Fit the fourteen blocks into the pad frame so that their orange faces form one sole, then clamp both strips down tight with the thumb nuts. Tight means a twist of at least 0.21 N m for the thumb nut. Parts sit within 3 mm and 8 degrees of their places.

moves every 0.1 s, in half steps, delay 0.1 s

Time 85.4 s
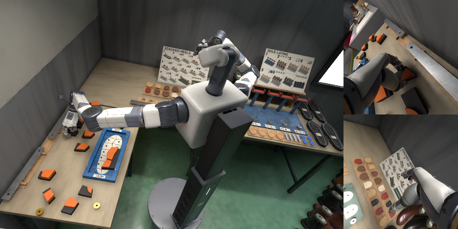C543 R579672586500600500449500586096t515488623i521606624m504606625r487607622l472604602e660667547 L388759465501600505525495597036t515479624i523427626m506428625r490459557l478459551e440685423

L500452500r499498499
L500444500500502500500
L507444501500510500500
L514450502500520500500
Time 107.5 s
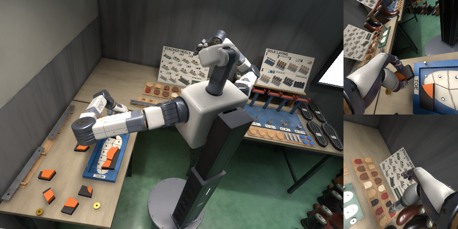C543 R579672586500600500449500586096t515488623i521606624m504606625r487607622l472604602e660667547 L462743481500600500412500453038t515480624i523427625m507426625r490458556l478458551e440674394

L502498481503462501500
L502500481502462499500
L500500482500462500500
L500502482500462500500
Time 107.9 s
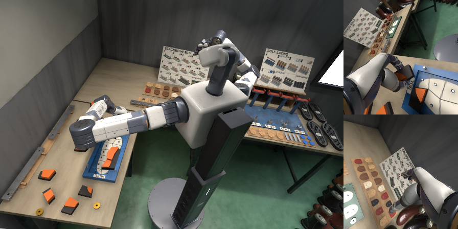C543 R579672586500600500449500586096t515488623i521606624m504606625r487607622l472604602e660667547 L462743477500600500426500433038t515480624i523427625m507426625r490458556l478458551e442669387

L498502483500462500500t500483497r500499499
L500502482500462500500
L500502482501462502500
L501502484501460502500
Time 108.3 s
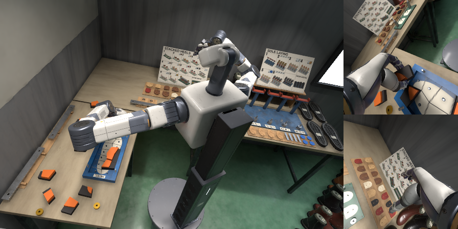C543 R579672586500600500449500586096t515488623i521606624m504606625r487607622l472604602e660667547 L462743473499600500450500414038t515480624i523427625m507426625r490457556l478458551e444661379

L501502484500460500500
L501502484500462500500
L500504482500462500500
L501506484500464500500
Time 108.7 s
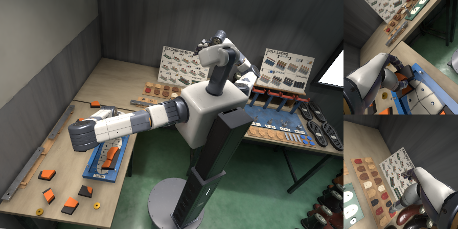C543 R579672586500600500449500586096t515488623i521606624m504606625r487607622l472604602e660667547 L462744470499600500475500403038t514480624i523427625m507426625r490457556l478458551e446656375

L501510484500466500500
L501514488500472500500
L500520491500478500500
L500528496500486500500
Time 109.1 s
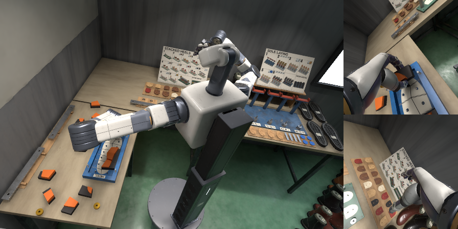C543 R579672586500600500449500586096t515488623i521606624m504606625r487607622l472604602e660667547 L462747467499600500495500400038t514480624i523427625m507426625r490457556l478458551e447655374

L499532498
L500526500
L499516498
L499506498
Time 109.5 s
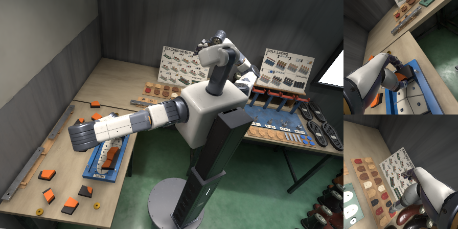C543 R579672586500600500449500586096t515488623i521606624m504606625r487607622l472604602e660667547 L462752467499600500498500400038t514480624i523427625m507426625r490457556l478458551e446658376

L500502500
hold
hold
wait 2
L499502503501498502500
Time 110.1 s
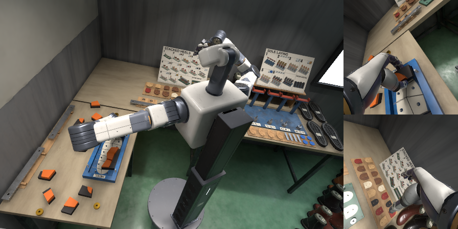C543 R579672586500600500449500586096t515488623i521606624m504606625r487607622l472604602e660667547 L462752467499600500498500400038t514480624i523427625m507426625r490457556l478458551e446658376

L499504503
L500506500
L499508498t502483496
L500508500
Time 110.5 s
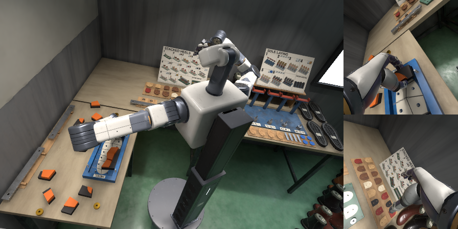C543 R579672586500600500449500586096t515488623i521606624m504606625r487607622l472604602e660667547 L461753467498600500499500400038t514480624i523427625m507426625r490457556l478458551e446659376

hold
hold
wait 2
L500498500500498500500
L500500500499498498500
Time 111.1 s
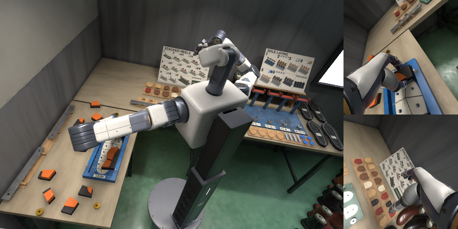C543 R579672586500600500449500586096t515488623i521606624m504606625r487607622l472604602e660667547 L461754467498600500499500400038t515480624i523427625m507426625r490457556l478458551e445659377

L500502500
L500504500
L500504500
L499504498
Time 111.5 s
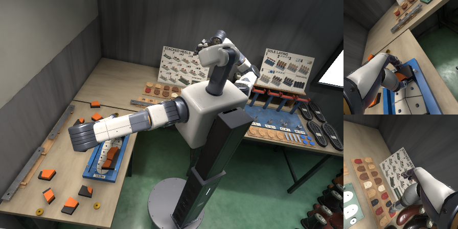C543 R579672586500600500449500586096t515488623i521606624m504606625r487607622l472604602e660667547 L461755467499600500500500400038t515480624i523427625m507426625r490457556l478458551e445660377

L499504498
L500506500
L500500500
hold
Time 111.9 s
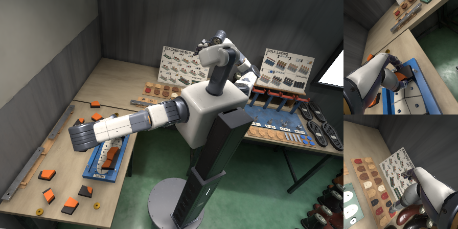C543 R579672586500600500449500586096t515488623i521606624m504606625r487607622l472604602e660667547 L462755467499600500500500400038t515480624i523427625m507426625r490457556l478458551e445660377

hold
hold
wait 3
L499500498502500495500
L498500501504502491500
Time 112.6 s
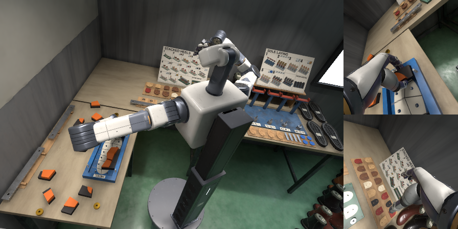C543 R579672586500600500449500586096t515488623i521606624m504606625r487607622l472604602e660667547 L462755467499600500500500400038t515480624i523427625m507426625r490457556l478458551e445660377

L498500501
L500500500501500497500
L500502500
L498504501
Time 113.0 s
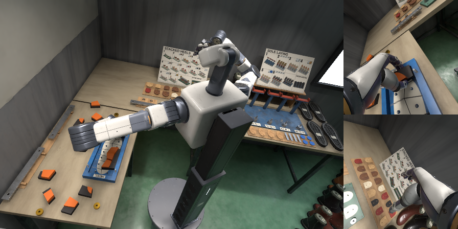C543 R579672586500600500449500586096t515488623i521606624m504606625r487607622l472604602e660667547 L461755467503600501499501400038t515480624i523427625m507426625r490457556l478458551e445659376

L498506501
hold
L500500500
hold
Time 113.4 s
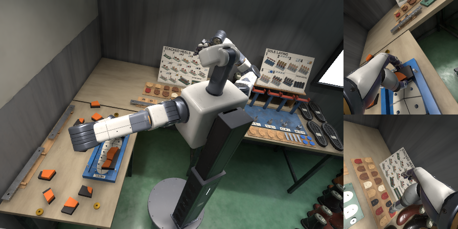C543 R579672586500600500449500586096t515488623i521606624m504606625r487607622l472604602e660667547 L462755467503600501499501400038t516480624i523427625m507426625r490457556l478458551e445660377

hold
hold
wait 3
L500500500
L502498499
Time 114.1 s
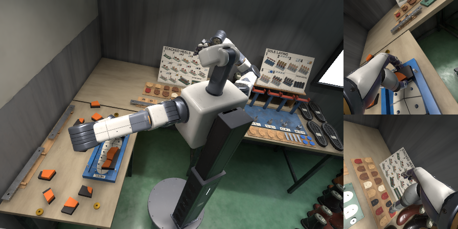C543 R579672586500600500449500586096t515488623i521606624m504606625r487607622l472604602e660667547 L462755467503600501499501400038t516480624i523427625m507426625r490457556l478458551e445660377

L502498499500502500500t499483496
L503500501501502497500
hold
hold
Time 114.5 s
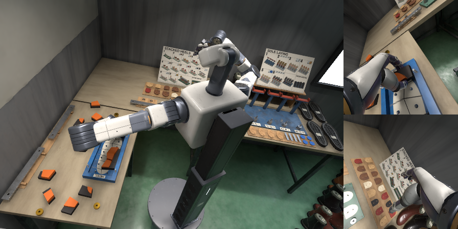C543 R579672586500600500449500586096t515488623i521606624m504606625r487607622l472604602e660667547 L462755467504600502498502400038t514480624i523427625m507426625r490457556l478458551e445659376

L500502500499500498500
L500504500500500496500t502483497
L500506500500500496500
L500506500500500496500
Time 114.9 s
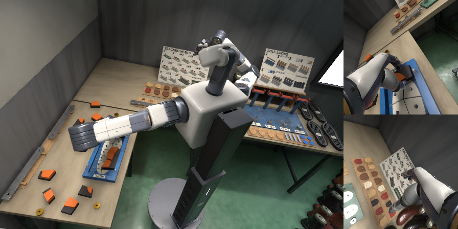C543 R579672586500600500449500586096t515488623i521606624m504606625r487607622l472604602e660667547 L462756467506600501499502400038t514480624i523427625m507426625r490457556l478458551e445660377

L500506500
L501506502499502498500
hold
L500500500500500500500
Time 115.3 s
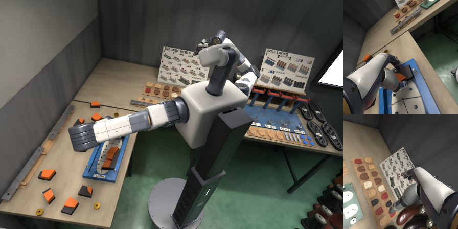C543 R579672586500600500449500586096t515488623i521606624m504606625r487607622l472604602e660667547 L462756467507600501498502400038t514481624i523428625m506427625r490457556l478458551e445660377

Lt502481496i500507499
hold
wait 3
L502500499t501485497i499506499m500507499
L502500499498500501500t500494500i500502500m500503500
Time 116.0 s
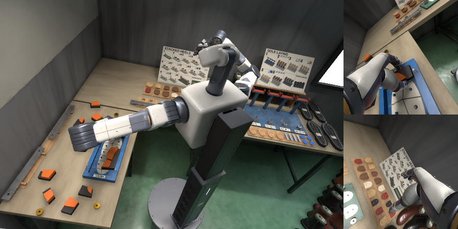C543 R579672586500600500449500586096t515488623i521606624m504606625r487607622l472604602e660667547 L462756467507600502498502400038t515480624i524428625m507426625r490457556l478458551e445660377

Lt500501500i500499500m500499500
Lt500503500i500497500m500497500
Lt500504500i500495500m500495500
Lt500507500i500493500m500492500r500501502l500501501
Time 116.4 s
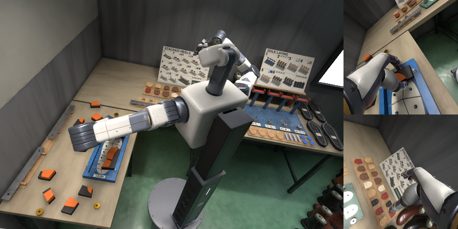C543 R579672586500600500449500586096t515488623i521606624m504606625r487607622l472604602e660667547 L462756467507600501498501400043t515483625i524425625m507424625r490457556l478458551e445660377

Lt500505500m500492500r500502506l501502506
Lm499494500r500501504l500501504
Lt501500500m499496500r500501507l500501503
Ll500500502
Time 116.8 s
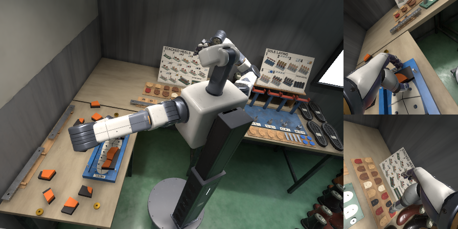C543 R579672586500600500449500586096t515488623i521606624m504606625r487607622l472604602e660667547 L462756467507600501498501400056t515488625i524419625m506416625r490459561l478460555e445660377

Lm500499500r500501504
Lr500500502l501500502
Lm500501501
Ll500500502
L500498500t500508500i500491501m500492501
L499494498i500491500m500491500
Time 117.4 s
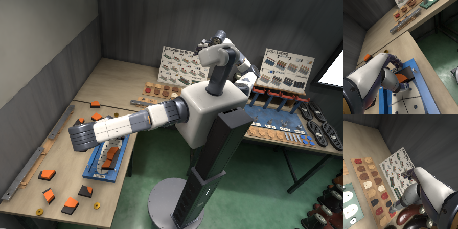C543 R579672586500600500449500586096t515488623i521606624m504606625r487607622l472604602e660667547 L462756467507600501498501400056t515488625i524418625m506416626r490460566l479460559e445660377

L500484500i500494500m501491500
L500470500m500500499
L498460501500496500500
L490458498500490500500m500503500
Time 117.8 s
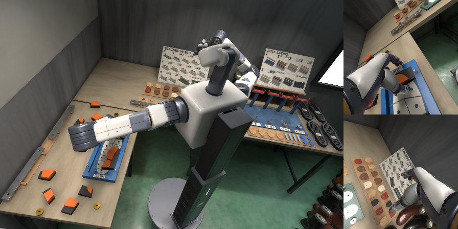C543 R579672586500600500449500586096t515488623i521606624m504606625r487607622l472604602e660667547 L462753467507600501498501400072t515496625i524410626m506407626r490460566l478460559e446658376

L479462497500480500500
L465474498503472501500
L461486498501466502500
L458494497501462502500
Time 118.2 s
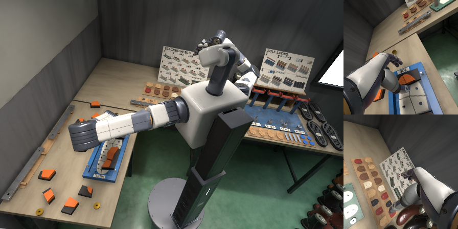C543 R579672586500600500449500586096t515488623i521606624m504606625r487607622l472604602e660667547 L458745467506600502511502401071t515496625i524410626m506410625r490460566l478460559e448653373

L458498497501462502500
L456500498502462504500
L456500498502460504500
L456498498502462504500
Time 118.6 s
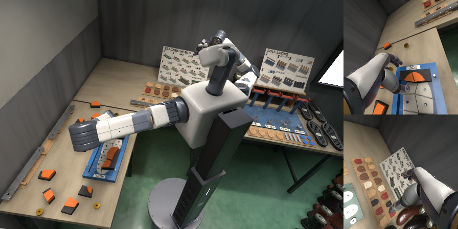C543 R579672586500600500449500586096t515488623i521606624m504606625r487607622l472604602e660667547 L447745466503600505540503408071t515496625i524410626m506410625r490460566l478460559e448653372

L455498496499462503500
L456498498499462503500
L456498498499462503500
L457500495500462504500
